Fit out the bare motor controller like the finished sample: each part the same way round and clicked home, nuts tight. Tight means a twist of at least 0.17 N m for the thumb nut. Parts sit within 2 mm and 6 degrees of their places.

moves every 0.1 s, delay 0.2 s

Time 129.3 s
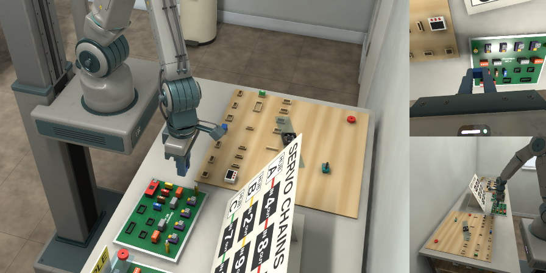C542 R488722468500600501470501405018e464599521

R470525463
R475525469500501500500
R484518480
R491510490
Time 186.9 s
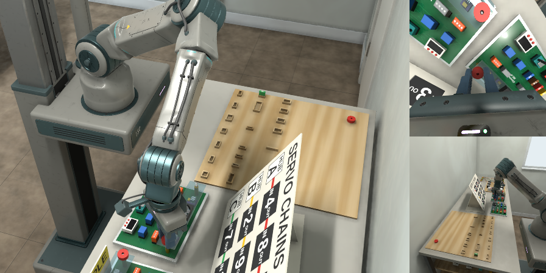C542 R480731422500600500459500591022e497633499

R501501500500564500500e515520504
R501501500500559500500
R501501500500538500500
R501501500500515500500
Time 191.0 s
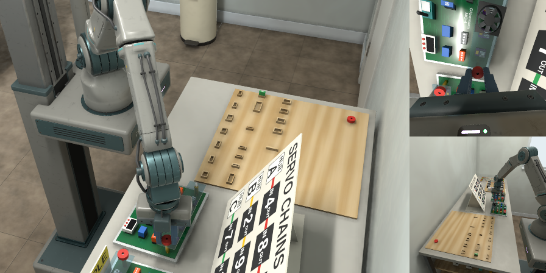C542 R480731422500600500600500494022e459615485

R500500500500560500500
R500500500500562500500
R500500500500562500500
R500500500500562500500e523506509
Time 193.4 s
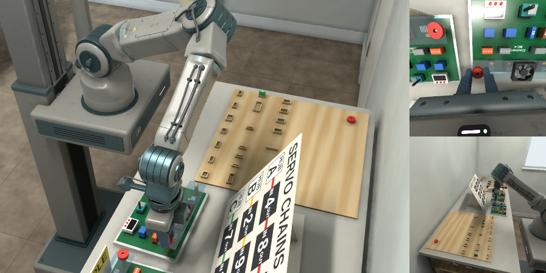C542 R480731422500600500536500593022e503640500

R500500500500503500500
hold
hold
R500500500500500500510
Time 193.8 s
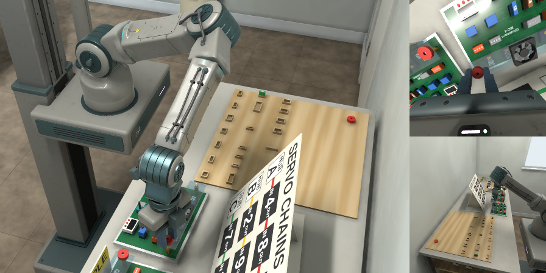C542 R480731422500600500565500576022e505643501

R500500500500500500508
hold
hold
R500500500500496500500
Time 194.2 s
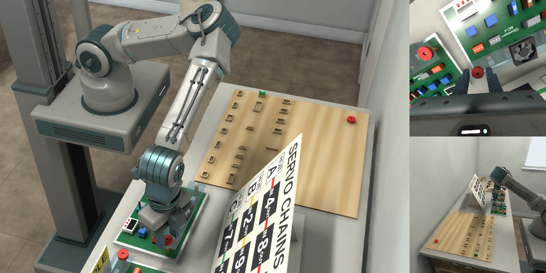C542 R480731422500600500565500576031e505643501

R500500500500475500500e497495499
R500500500500452500500
R500500500500440500500
R499499500500438500500e486482497
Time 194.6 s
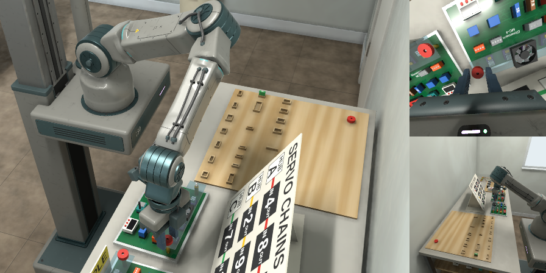C542 R480731422500600500554500584030e505642501

R500499500499438500500
R500500500499438500500
R499500500500437501500
R499500500500437501500e484485495
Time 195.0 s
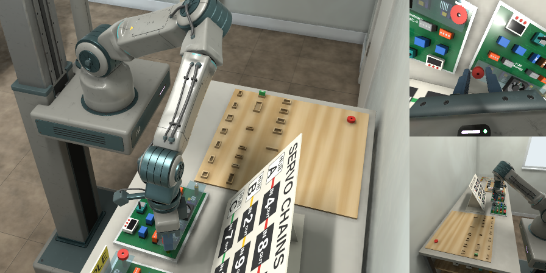C542 R480731422500600500471500596030e499635499

R500500500500438500500
R500500500500438500500
R499499500500438500500
R500499500500438500500e482488495
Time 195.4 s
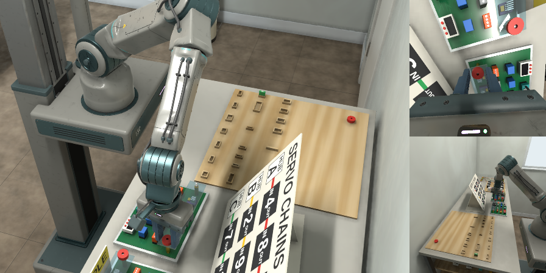C542 R480732422500600500407500537030e492628497

R500500500500438500500
R500500500500438501500
R499500500499438500500
R500500501500438500500
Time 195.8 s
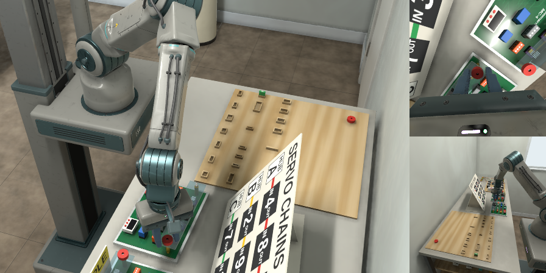C542 R480732422500600501413501451030e484623494

R500500500500438500500e481492493
R500500499500437500500
R500500500500437500500
R500500500500438500500
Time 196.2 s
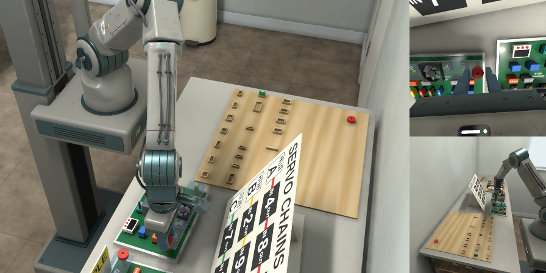C542 R480731422500600500483501401030e475619491

R500499500499438500500
R500500500499438500500e483496495
R499500501500438500500
R500500500500442500470
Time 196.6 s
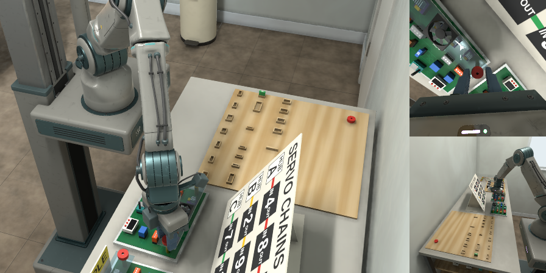C542 R480731422500600500567500426030e466616488

R500499500500463500500
R500500500500485500500
hold
R499500501500504500500
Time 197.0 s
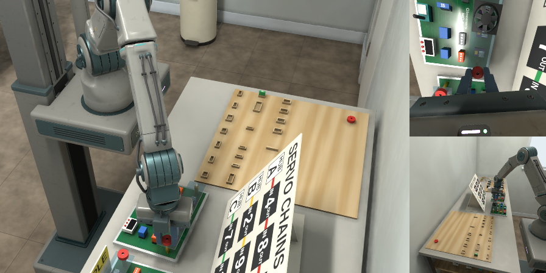C542 R480731422500600500600500492022e460615486

R500500501500526500500
R500500501500548500500
R500500501500560500500
R500500500500562500500e522504508
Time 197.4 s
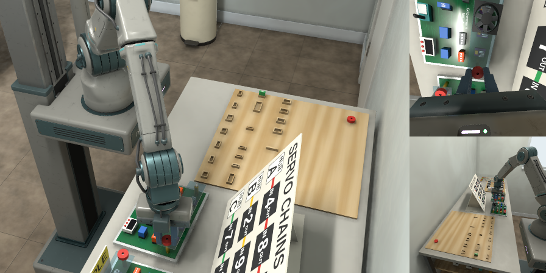C542 R480731422500600500599500489022e461615486

R500500500500563500500
R500500500500563500500
R500500500500562500500
R501500500500562500500e523508508
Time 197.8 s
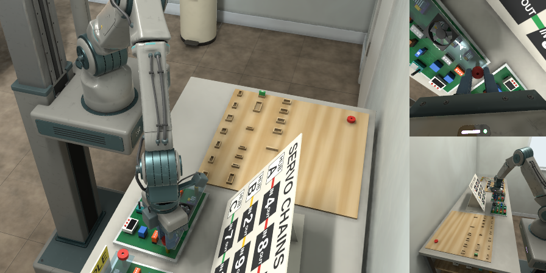C542 R480731422500600500549500413022e469617489

R501500500500562500500
R501500500500562500500
R501500499500562499500
R501500499500563499500e522512507
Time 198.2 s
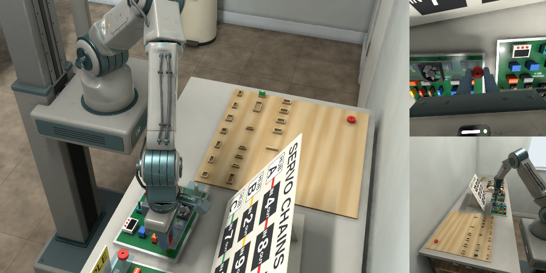C542 R480732422500600500462500407022e477620492

R501500499500563500500
R501500499500562500500
R500500499500562500500
R500500499499562500500e520516506
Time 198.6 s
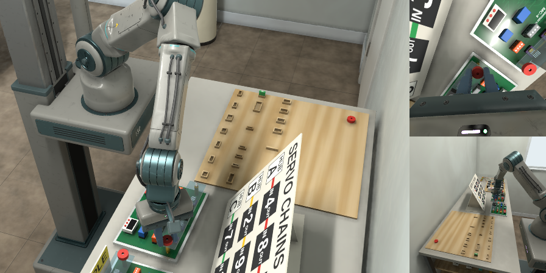C542 R480732423500600501404500472022e486624495

R500500499499562500500
R500500499500562500500
R500501499500562500500e518518505
R500501499500563500500
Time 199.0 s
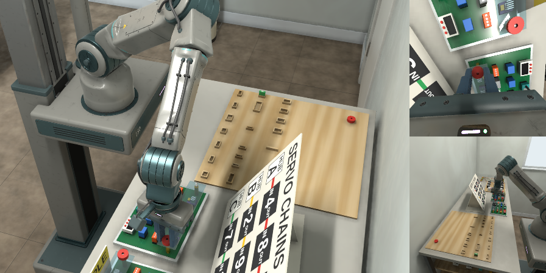C542 R480732422500600500418500557022e494630498

R500501500500563500500e517519505
R500501500500562500500
R500501500500562500500
R500501500500558500500e513518503
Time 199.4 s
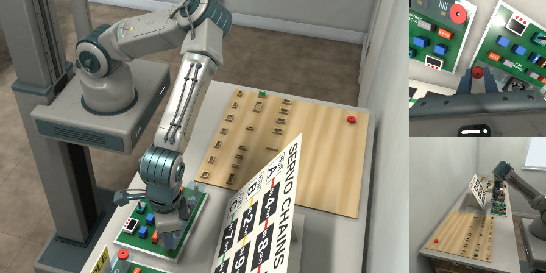C542 R480732422500600501493499600022e501637500

R500501500500538500500
R500501500500515500500
hold
hold
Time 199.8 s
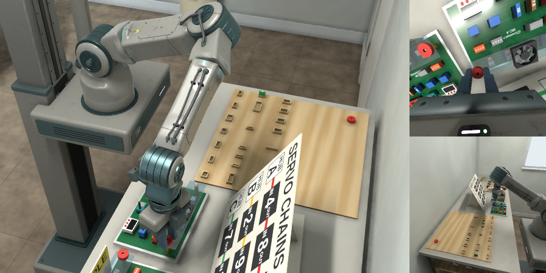C542 R480732422500600500563500578022e506644501

R500501500500500500510
R500501500500500500508
R499500500500496500500
R499500501500475500500
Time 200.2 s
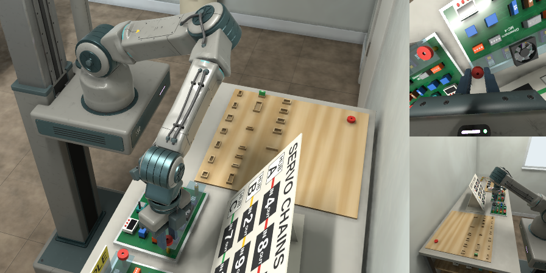C542 R480732422500600500565500576032e506644501

R499500501500453500500e491487498
R500500500500440500500
R500499500500438500500
R500499499499437500500e486482497
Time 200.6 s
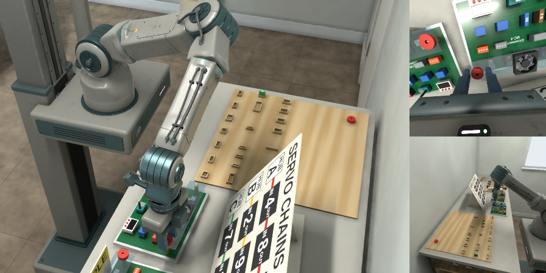C542 R480732422500600500536499593030e504641500

R499499500499438500500
R500500500500438501500
R500499500500438501500
R500500500500437500500e483485495
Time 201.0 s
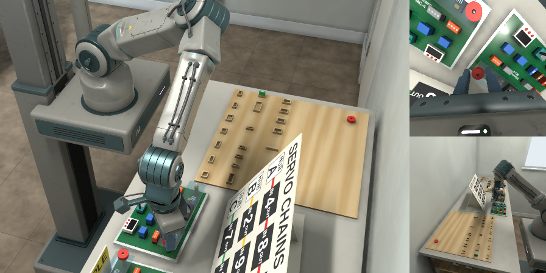C542 R480732422500600500450500587030e498634499

R500500500500438500500
R500500500500438500500
R500499500500438500500
R499499500500438500500
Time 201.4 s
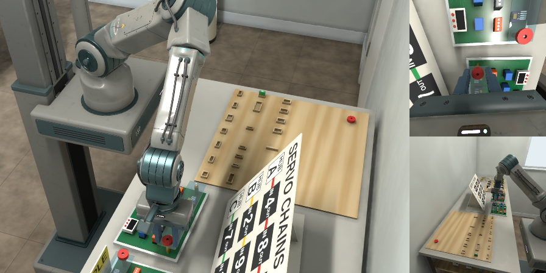C542 R480732422500600500404500526030e490627496

R500500500500438500500e482490494
R500500500500437500500
R500500500500437501500
R499499500499438500500
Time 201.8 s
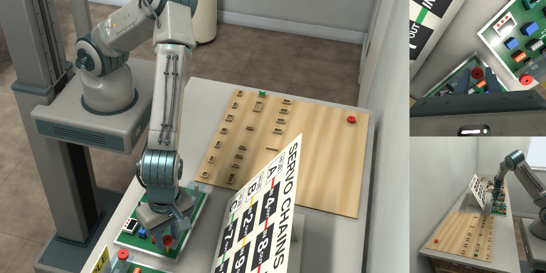C542 R480732422501600500426501433030e482622493

R499500500500438500500
R500500500500438500500e481494493
R500500500500438500500
R500500500500438500500
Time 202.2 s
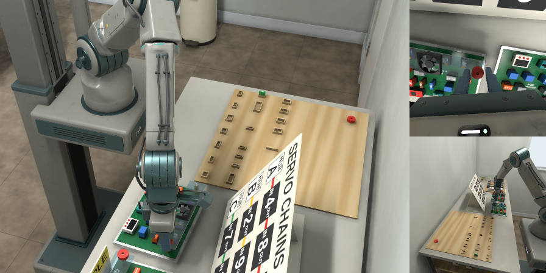C542 R480732422500600500495500400030e473618490

R499499500500438500500
R500500500500438500500
R500500501499442500470e484497495
R500500500499463500500
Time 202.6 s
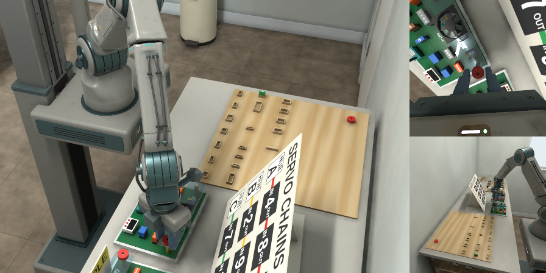C542 R480732422500600501581500442030e465616487

R500500501500485500500
hold
R500500501501504500500
R500500501500525500500
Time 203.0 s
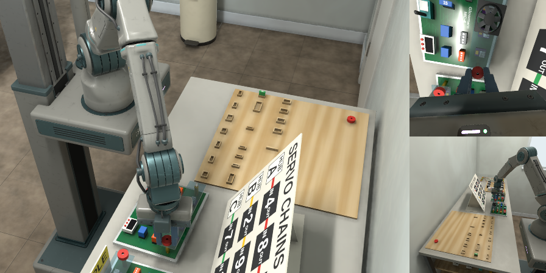C542 R480732422500600500600500494022e460615486

R500500501500548500500
R500500501500560500500
R500500501500562499500e521504508
R500500500500563499500
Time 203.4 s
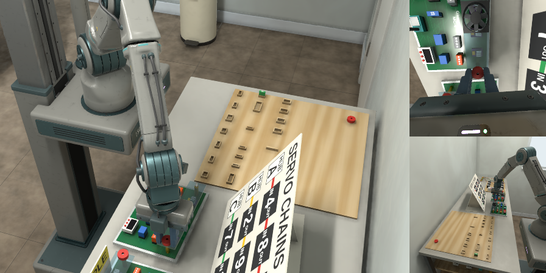C542 R480732422500600500592500462022e463616487

R500500500500563500500
R500500500500562500500
R501500500500562500500
R501500500500562500500e523509507
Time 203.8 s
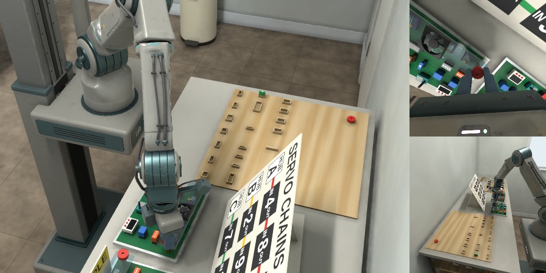C542 R480732422500600500528500404022e471618490

R501500500500562500500
R501500499500562500500
R501500499500562499500e521512507
R501500499500562499500
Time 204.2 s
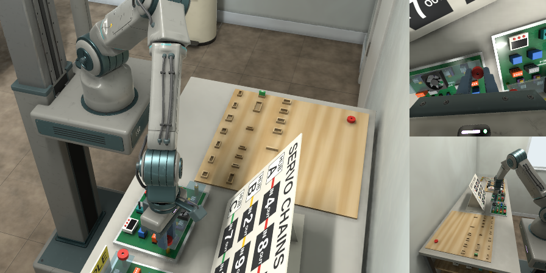C542 R480732422500600500443500418022e480621493

R501499499500563500500
R500499499500563500500
R500499499500562500500e520516506
R500499499500562500500
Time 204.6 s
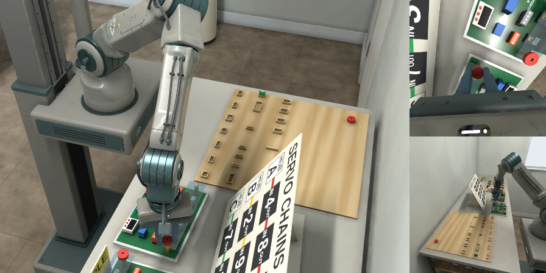C542 R480732423500600501400500493022e488626496

R500499499499562500500
R500499499499562500500e518517506
R500499500500562500500
R500499500500563500500
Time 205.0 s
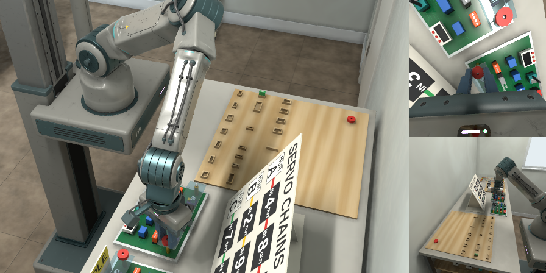C542 R480732422500600501432500573022e496632498

R500499500500563500500e515518505
R500500500500562500500
R500499500500558500500
R500499500500538500500e508511503
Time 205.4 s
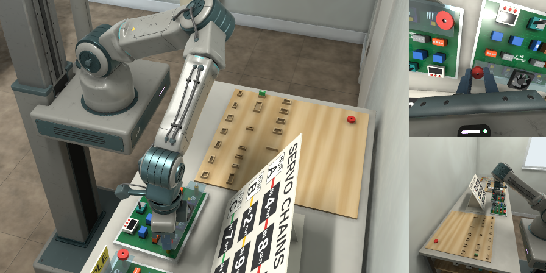C542 R480732422500600501504499600022e503640500

hold
hold
R500499501500500500500
R500499501500500500510
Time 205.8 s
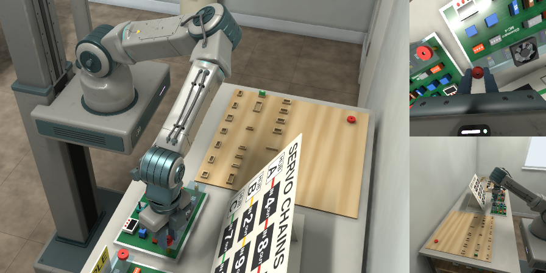C542 R480732422500600500565500576022e506645501

R500499501500500500508
hold
R499500500
R499501500500496500500
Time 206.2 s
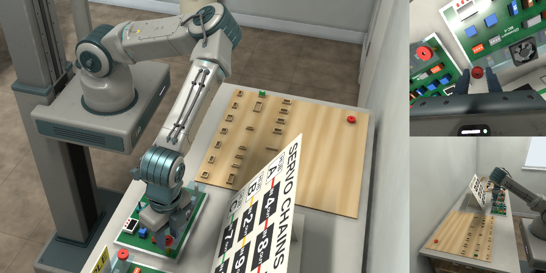C542 R480732422500600500565500576030e506644501

R500500500500475500500
R500500500500453500500e491487498
R500500499500440500500
R499500500500438500500
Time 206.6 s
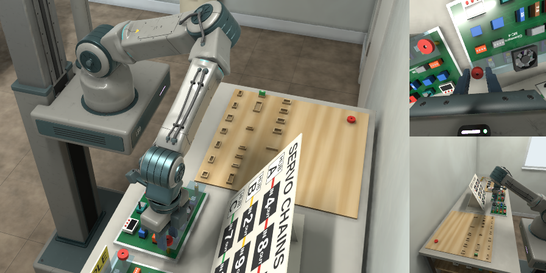C542 R480732422500600500546500589030e505643501

R500499500499438500500e486482497
R499499500499438500500
R500500500500437501500
R500500500500437501500e483484494
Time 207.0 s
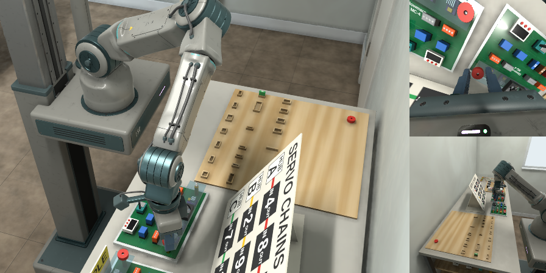C542 R480732422500600500461500592030e499636499

R500500500500438500500
R500499500500438500500
R499499500500438500500e482486494
R500499500500438500500
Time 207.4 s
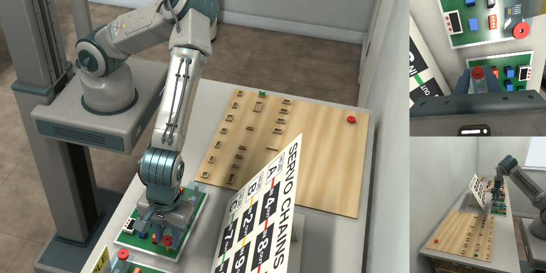C542 R480732422500600500404500527030e492629497

R500500500500438501500
R499500500500438501500
R499500500500438500500
R500500500500438500500e480491494
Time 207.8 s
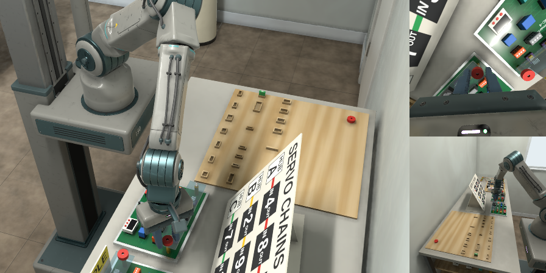C542 R480732422500600500419500442030e484623494

R500499500500438500500
R500500501500437500500
R500499500500438500500
R499500500500438500500e482494493
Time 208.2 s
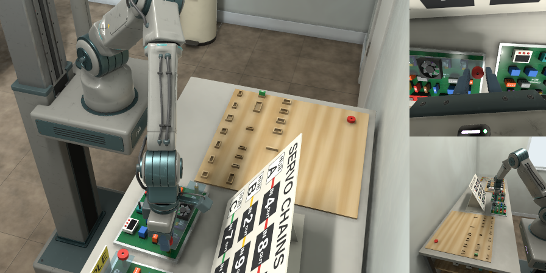C542 R480732422500600501483501401030e476619491

R500500500499438500500
R500500500500438500500
R499500500500438500500
R500500499500442500470
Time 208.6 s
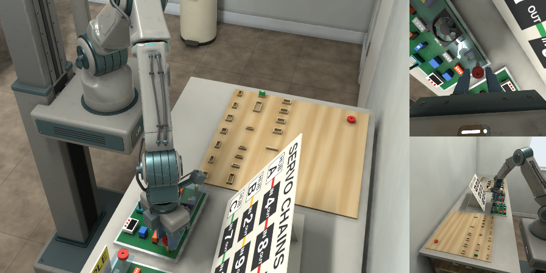C542 R480732422500600500567500425030e467616488

R500500500500462500500
hold
R500500501500498500500
R500500501500504500500
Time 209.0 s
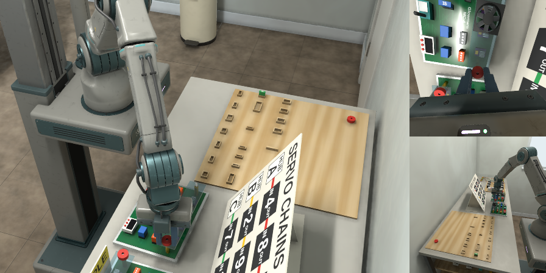C542 R480732422500600500600500494022e460615485

R500500501500523500500
R500500501500543500500
R500500501500554500500
R500500501500556500500
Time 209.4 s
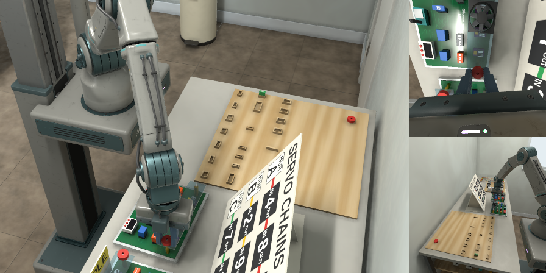C542 R480732422500600500596500473022e461615486

R500500501500556500500
R501500501500556499500e519505508
R501500500500556499500
R501500500500556500500
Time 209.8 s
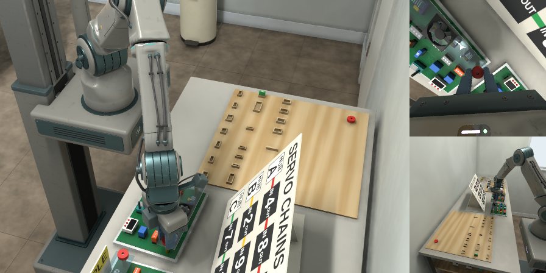C542 R480732422500600500548500412022e467616488

R501500500500556500500
R501500500500556500500
R501500499500555500500e521508507
R501500499500555500500
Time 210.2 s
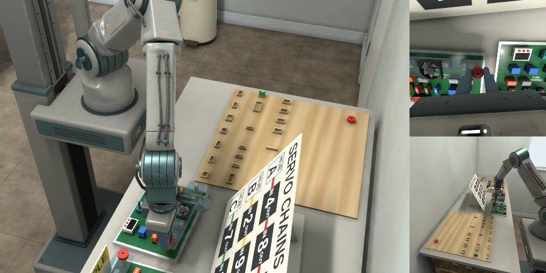C542 R480732422500600500470500405022e475619491

R501500499500556500500
R501499499500556500500
R501499499499556500500e519512507
R501499499499556500500
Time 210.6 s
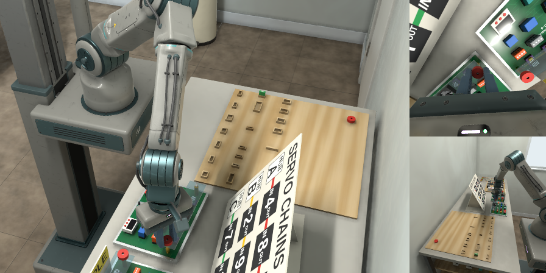C542 R480732423500600501411500455022e483622494

R500499499499556500500
R500499499500554499500e518513505
R500499499500545499500
R500499499500535500500
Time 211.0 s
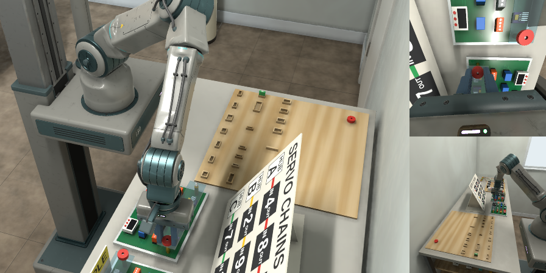C542 R480732423500600500405500532022e490627497

R500499499499530500500
R500499499499528500500
R500500499500528500500
R500500499500528500500
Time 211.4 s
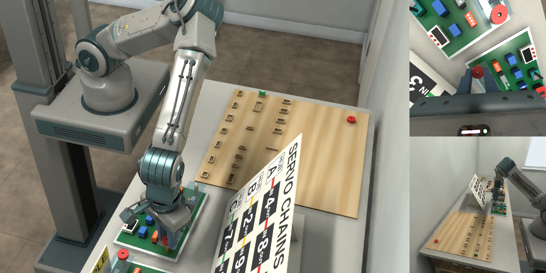C542 R480732422500600500433500575022e495631498

R500500499500528500500e509509503
R500500500500528500500
R500500500500528500500
R500500500500527500500
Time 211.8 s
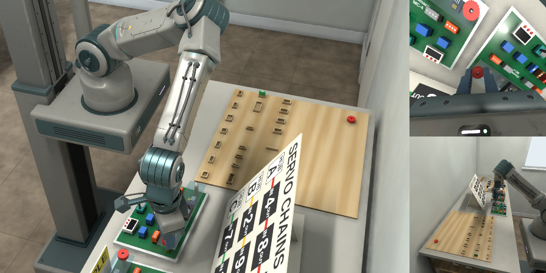C542 R480732422500600501463500593022e499635499

R500500500500521500500
R499500500500515500500
R500500500500499500500
hold
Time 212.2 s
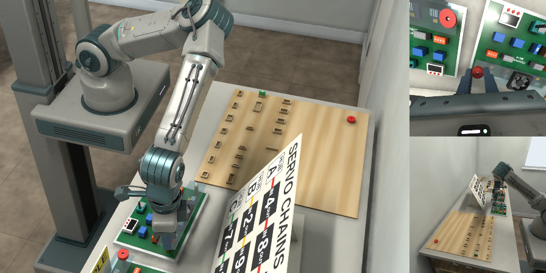C542 R480732422500600501500499600022e501637499

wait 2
R500500500500500500500
hold
R500500500500506500500
R500500500500513500500
